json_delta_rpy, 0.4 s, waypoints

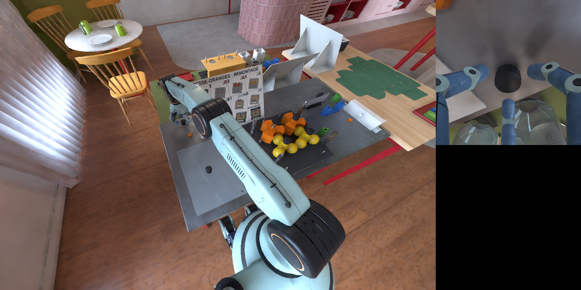R 668 150 826, 2 -3 -100, 87 50 0, 51, tips 0 -34 146, 29 17 146, -29 17 146. Base. Camera 38 183 1489, 49 -21 -85, -38 -92 0

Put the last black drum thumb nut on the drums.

{"arm": {"position": {"x": 0.7, "y": -0.5, "z": -8.5}, "rotation": {"roll": 0.1, "pitch": 0.0, "yaw": 0.0}, "thumb": {"thumb_x": 0.0, "thumb_y": -0.1, "thumb_z": 0.0}, "index": {"index_x": -0.1, "index_y": -0.1, "index_z": 0.1}, "middle": {"middle_x": -0.5, "middle_y": -0.2, "middle_z": 0.1}}, "base": {"forward": 0.0, "left": -0.1, "turn_left": 0.0}}
